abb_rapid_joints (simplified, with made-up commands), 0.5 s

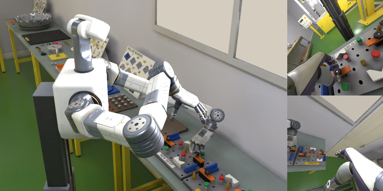R joints 108 50 -81 128 -103 93 -103, 461 -151 454, 0 0 -100, 100 0 0, 96, tips 15 -12 123, 21 106 124, 4 106 125, -13 107 122, -28 104 102. L joints 62 14 -70 32 94 -98 -131, 567 165 64, -2 -2 -100, 82 57 -2, 21, tips 16 -28 125, 24 -64 125, 6 -64 125, -10 -42 56, -22 -42 51. Torso joints 888. Base. Camera 295 -1302 1126, 0 90 -44, 100 0 -1
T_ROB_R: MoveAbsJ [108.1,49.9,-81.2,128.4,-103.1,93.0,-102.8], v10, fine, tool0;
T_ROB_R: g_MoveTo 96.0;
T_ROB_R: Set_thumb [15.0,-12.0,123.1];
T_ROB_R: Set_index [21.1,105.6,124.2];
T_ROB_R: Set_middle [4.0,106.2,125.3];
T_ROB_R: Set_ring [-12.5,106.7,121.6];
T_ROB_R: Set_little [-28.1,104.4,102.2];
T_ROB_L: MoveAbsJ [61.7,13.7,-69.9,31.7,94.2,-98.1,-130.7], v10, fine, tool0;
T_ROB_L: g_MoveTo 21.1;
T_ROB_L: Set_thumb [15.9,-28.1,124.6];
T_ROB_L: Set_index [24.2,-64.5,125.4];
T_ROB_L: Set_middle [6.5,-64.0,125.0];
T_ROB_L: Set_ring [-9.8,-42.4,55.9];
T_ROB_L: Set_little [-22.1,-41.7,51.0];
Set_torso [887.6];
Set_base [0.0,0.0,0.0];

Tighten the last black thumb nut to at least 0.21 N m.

T_ROB_R: MoveAbsJ [108.1,49.8,-81.1,128.5,-103.0,93.0,-102.6], v10, fine, tool0;
T_ROB_R: Set_thumb [14.9,-11.9,123.1];
T_ROB_L: MoveAbsJ [55.6,23.3,-63.1,47.7,96.7,-86.5,-106.1], v150, fine, tool0;
T_ROB_L: g_MoveTo 36.6;
T_ROB_L: Set_thumb [15.0,-20.5,123.6];
T_ROB_L: Set_index [24.2,-72.7,125.3];
T_ROB_L: Set_middle [6.5,-72.6,124.9];
T_ROB_L: Set_ring [-9.8,-41.4,59.9];
T_ROB_L: Set_little [-21.1,-38.7,54.0];
Set_base [-0.1,0.2,0.0];
